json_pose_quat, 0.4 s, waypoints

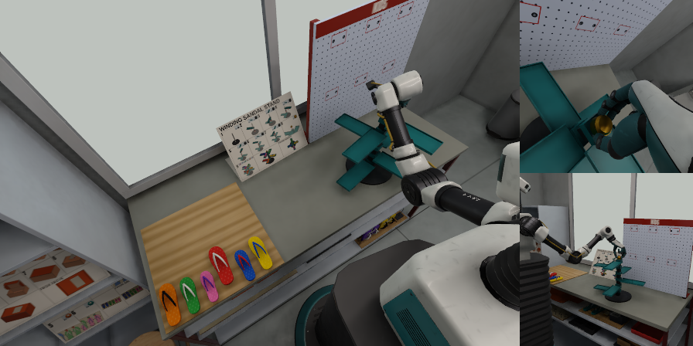R 594 -365 334, 0 1 -100, 73 -69 0, 26, tips 14 26 124, 24 66 126, 6 67 125, -10 40 60, -21 40 54. Base. Camera 9 286 1025, 60 -11 -79, -33 -93 -12
{"arm": {"position": [0.594, -0.365, 0.334], "rotation": [0.002, -0.919, -0.395, -0.001], "gripper": 0.026, "thumb": [0.014, 0.026, 0.124], "index": [0.024, 0.066, 0.126], "middle": [0.006, 0.067, 0.125], "ring": [-0.010, 0.040, 0.060], "little": [-0.021, 0.040, 0.054]}, "base": [0.000, 0.000, 0.000]}

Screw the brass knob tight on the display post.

{"arm": {"position": [0.593, -0.366, 0.334], "rotation": [0.002, -1.000, -0.006, 0.001], "gripper": 0.010, "thumb": [0.018, 0.045, 0.119], "index": [0.022, 0.053, 0.122], "middle": [0.006, 0.058, 0.122], "ring": [-0.010, 0.041, 0.058], "little": [-0.021, 0.041, 0.052]}}
